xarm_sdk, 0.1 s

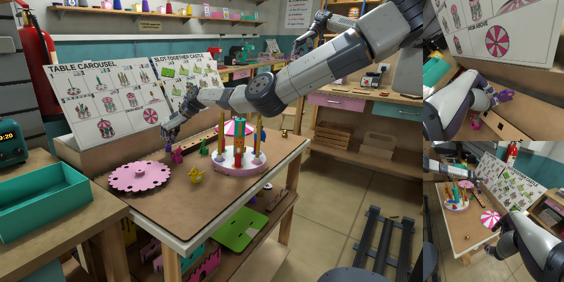R 652 -161 363, -33 20 -92, 51 86 1, 21, tips 15 22 124, 15 72 125, 6 43 74, -10 41 66, -21 39 59. L 693 526 68, 18 -1 -98, -33 -94 -5, 0, tips 15 -38 125, 16 -53 126, 7 -44 74, -10 -40 66, -21 -39 60. Base. Camera -210 884 471, 78 -48 -39, -52 -85 0
right.set_servo_cartesian([651.7, -161.1, 362.8, 179.2, -22.6, 149.9])
right.set_gripper_position(188)
right.move_thumb(15.3, 21.6, 124.2)
right.move_index(15.4, 72.1, 125.3)
right.move_middle(5.9, 43.5, 74.0)
right.move_ring(-10.1, 40.7, 65.9)
right.move_little(-21.1, 39.0, 59.3)
left.set_servo_cartesian([693.3, 526.0, 67.9, -177.2, -10.0, -19.9])
left.set_gripper_position(0)
left.move_thumb(14.8, -37.9, 124.8)
left.move_index(16.3, -53.4, 126.1)
left.move_middle(6.6, -43.9, 74.5)
left.move_ring(-9.9, -40.3, 65.9)
left.move_little(-21.5, -38.6, 59.6)
base.move(0.0, 0.0, 0.0)

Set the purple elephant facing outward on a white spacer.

right.set_servo_cartesian([651.9, -161.0, 362.7, 179.2, -22.6, 149.9])
right.set_gripper_position(187)
right.move_thumb(15.2, 21.2, 124.3)
right.move_index(15.3, 71.9, 125.1)
right.move_middle(5.7, 43.9, 73.8)
right.move_ring(-10.2, 40.8, 65.6)
right.move_little(-21.6, 39.1, 58.8)
left.set_servo_cartesian([693.3, 526.1, 69.5, -177.2, -10.0, -20.4])
left.set_gripper_position(1)
left.move_thumb(16.8, -52.4, 119.3)
left.move_index(19.1, -41.7, 120.5)
left.move_middle(6.6, -43.9, 72.0)
left.move_ring(-9.9, -40.3, 63.4)
left.move_little(-20.5, -38.6, 56.6)
base.move(0.0, -0.1, 0.0)
